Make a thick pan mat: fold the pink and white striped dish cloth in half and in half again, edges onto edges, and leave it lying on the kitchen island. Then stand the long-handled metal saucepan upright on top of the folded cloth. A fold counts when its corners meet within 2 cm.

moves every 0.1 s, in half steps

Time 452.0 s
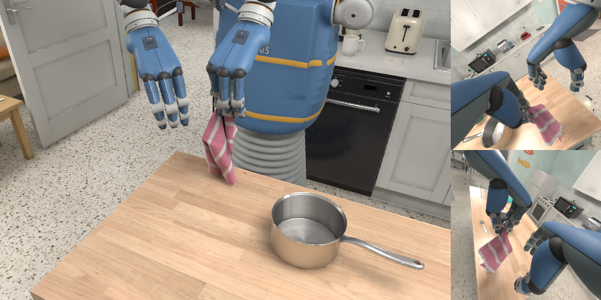C534 R465622485514599501531496405090t526517698i537633700m507632700r478633694e391538606 L502617478499600500549500587000t526438698i536416701m507420699r478419693e562481578

R406456528504514465500e440574577 L521414488489558487500
R408468522506516459500 L523422488484572486500
R409476518508516457500 L521428490484580486500
R415480517506516457500 L519432490483582488500
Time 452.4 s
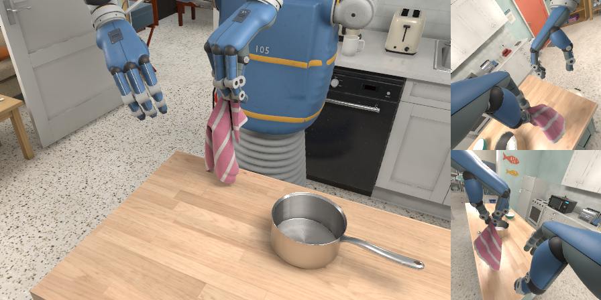C534 R453617488532595501524493403090t526517698i537633700m507633700r478634693e382549619 L505606476506600492575501566000t526437698i536416701m507420699r478419693e582474570

R425484514506516459500 L517440492483580490500
R449492509504516461500 L516456498479580494500
R470500503504514463500 L514470503478580498500
R490506499504514463500 L513480505478580502500
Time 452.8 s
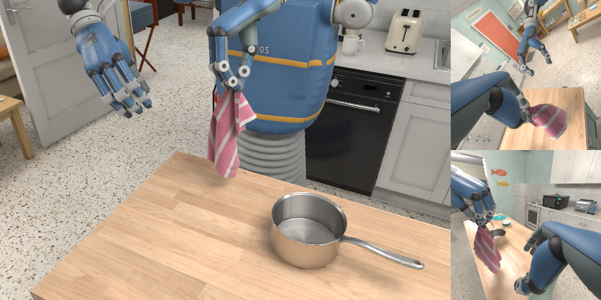C534 R444615489554584499513491401090t526517698i537633700m507633700r478634693e378559627 L507598474504597476598502522000t526437698i536416701m507420699r478419693e604473555

R498510496504514465500 L513486505478580504500
R500510496504514465500 L511488505478580504500
R500512498504514465500 L511490505478580504500
R500512500504514463500 L509490505478582504500e603588371
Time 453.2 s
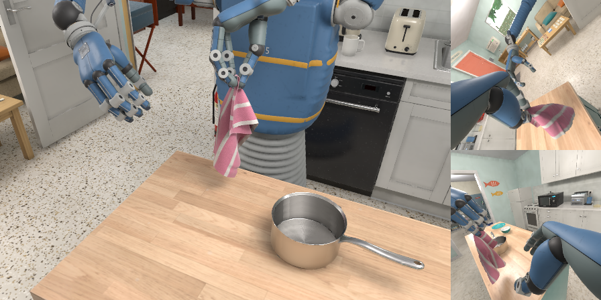C534 R444616488567574497505491401090t526517698i537633700m507633700r478634693e376566629 L507596474491593465599503483000t526437698i536416701m507420699r478419693e626481536

R502510500502514464500 L510492503479582506500e589596374
R504512500502514466500 L510492501481580508500e583608375
R508510497503512468500 L512494499483580512500e575620373
R514512497503512470500 L514496497488580515500e563634373
